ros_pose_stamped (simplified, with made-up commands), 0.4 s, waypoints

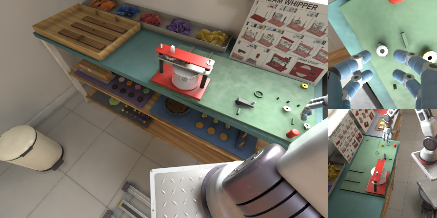R 523 -401 52, 0 0 -100, 83 55 0, 35, tips 18 -25 147, 18 26 147, -18 25 146, -18 -25 147. Head -5 56. Camera 301 184 534, 55 -5 -83, -9 -100 0
pose: {position: {x: 0.5226, y: -0.4009, z: 0.0522}, orientation: {x: 0.473, y: 0.881, z: 0.000, w: 0.002}}
gripper: {position: 0.0347}
thumb: {thumb_x: 0.0185, thumb_y: -0.0251, thumb_z: 0.1468}
index: {index_x: 0.0184, index_y: 0.0255, index_z: 0.1468}
middle: {middle_x: -0.0184, middle_y: 0.0249, middle_z: 0.1463}
ring: {ring_x: -0.0184, ring_y: -0.0250, ring_z: 0.1467}
head: {pan: -0.086, tilt: 0.986}

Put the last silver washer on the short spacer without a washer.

pose: {position: {x: 0.5231, y: -0.4001, z: 0.0312}, orientation: {x: 0.469, y: 0.883, z: 0.000, w: 0.001}}
thumb: {thumb_x: 0.0185, thumb_y: -0.0255, thumb_z: 0.1468}
index: {index_x: 0.0184, index_y: 0.0254, index_z: 0.1469}
middle: {middle_x: -0.0184, middle_y: 0.0250, middle_z: 0.1462}
ring: {ring_x: -0.0184, ring_y: -0.0251, ring_z: 0.1466}
